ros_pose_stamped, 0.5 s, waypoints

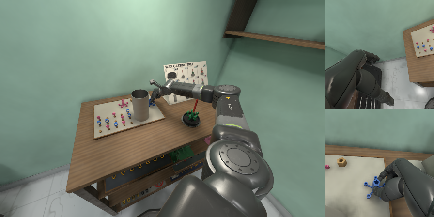R 578 -535 52, 32 34 -89, 73 -69 0, 5, tips 15 33 124, 15 63 125, 6 44 74, -10 40 66, -22 39 59. L 367 50 510, 0 1 -100, -100 0 0, 96, tips 15 12 123, 21 -106 124, 4 -106 125, -13 -107 122, -28 -104 102. Head -49 37. Camera 96 -68 530, 48 -60 -64, -75 -66 6
right_pose: {position: {x: 0.5785, y: -0.5351, z: 0.0518}, orientation: {x: -0.892, y: -0.384, z: -0.219, w: 0.095}}
right_gripper: {position: 0.0054}
right_thumb: {thumb_x: 0.0154, thumb_y: 0.0329, thumb_z: 0.1245}
right_index: {index_x: 0.0154, index_y: 0.0630, index_z: 0.1253}
right_middle: {middle_x: 0.0065, middle_y: 0.0435, middle_z: 0.0738}
right_ring: {ring_x: -0.0096, ring_y: 0.0403, ring_z: 0.0656}
right_little: {little_x: -0.0215, little_y: 0.0394, little_z: 0.0593}
left_pose: {position: {x: 0.3673, y: 0.0502, z: 0.5101}, orientation: {x: -0.706, y: 0.708, z: 0.003, w: 0.000}}
left_gripper: {position: 0.0960}
left_thumb: {thumb_x: 0.0153, thumb_y: 0.0120, thumb_z: 0.1231}
left_index: {index_x: 0.0211, index_y: -0.1057, index_z: 0.1242}
left_middle: {middle_x: 0.0040, middle_y: -0.1062, middle_z: 0.1253}
left_ring: {ring_x: -0.0125, ring_y: -0.1069, ring_z: 0.1215}
left_little: {little_x: -0.0281, little_y: -0.1044, little_z: 0.1022}
head: {pan: -0.854, tilt: 0.639}

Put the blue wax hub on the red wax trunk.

right_pose: {position: {x: 0.5788, y: -0.5350, z: 0.0662}, orientation: {x: -0.892, y: -0.384, z: -0.219, w: 0.095}}
right_gripper: {position: 0.0000}
right_thumb: {thumb_x: 0.0159, thumb_y: 0.0433, thumb_z: 0.1217}
right_index: {index_x: 0.0162, index_y: 0.0532, index_z: 0.1227}
right_middle: {middle_x: 0.0065, middle_y: 0.0435, middle_z: 0.0708}
right_ring: {ring_x: -0.0096, ring_y: 0.0402, ring_z: 0.0626}
right_little: {little_x: -0.0205, little_y: 0.0394, little_z: 0.0563}
left_pose: {position: {x: 0.3675, y: 0.0501, z: 0.5101}, orientation: {x: -0.707, y: 0.707, z: 0.003, w: 0.001}}
